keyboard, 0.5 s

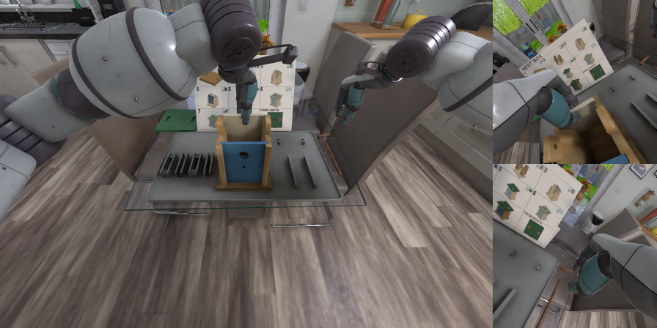R 325 316 533, 0 100 0, -1 0 100, 12, tips 22 35 153, 23 81 154, 9 54 93. L -3 271 457, 0 100 0, 0 0 -100, 5, tips 22 -45 153, 29 -70 154, 6 -70 155. Base. Head 0 46. Camera 469, 0 72 69, 100 0 0

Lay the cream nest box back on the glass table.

R> x1 L> r92 x5
